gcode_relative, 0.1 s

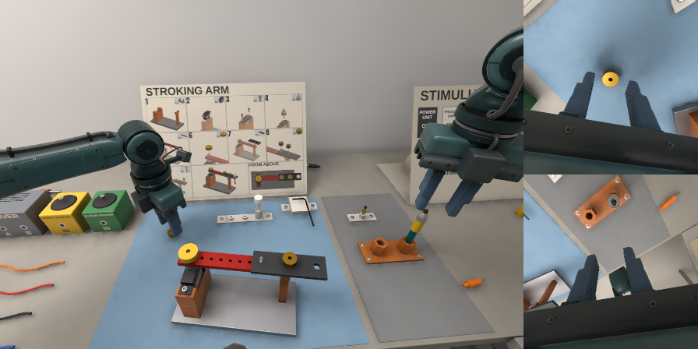R 357 -308 1038, -1 0 -100, -40 -92 0, 33. L 493 159 890, 0 -1 -100, -72 -69 0, 40. Base. Head -6 37. Camera 116 -8 1301, 79 -8 -61, -10 -100 0

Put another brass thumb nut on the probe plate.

G4 P0
